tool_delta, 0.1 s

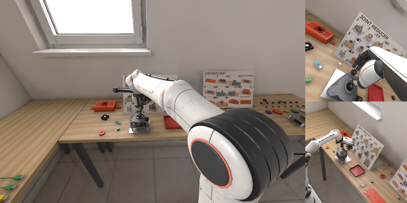R -87 466 603, -2 100 0, 2 0 100, 31, tips 20 42 176, 34 95 178, 9 94 178, -14 57 94, -31 56 84. Base. Camera 586, 0 56 83, 100 0 0

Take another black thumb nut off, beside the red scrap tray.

R502499501500499535505t502495501i500500500m500500500r500500500l500500500 B500500500
